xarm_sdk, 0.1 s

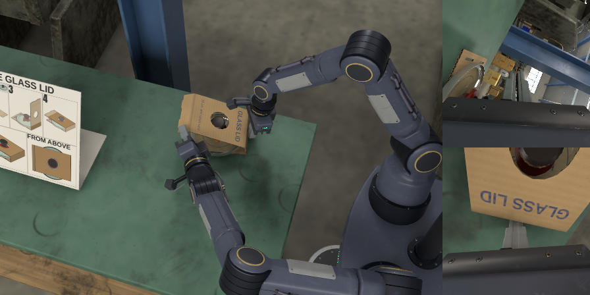R 499 -222 17, 14 8 -99, 50 -87 0, 0. L 672 -126 94, 57 -81 -15, 35 8 93, 2. Camera 291 665 1394, 17 -50 -85, -95 -30 -1
right.set_servo_cartesian([499.2, -222.3, 17.2, -179.9, -9.5, 29.7])
right.set_gripper_position(0)
left.set_servo_cartesian([672.2, -126.1, 93.6, 99.2, 19.1, 38.3])
left.set_gripper_position(14)

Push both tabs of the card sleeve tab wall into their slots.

right.set_servo_cartesian([500.5, -221.5, 17.4, -180.1, -9.9, 29.8])
right.set_gripper_position(3)
left.set_servo_cartesian([670.9, -127.1, 87.3, 102.5, 25.5, 39.0])
left.set_gripper_position(4)
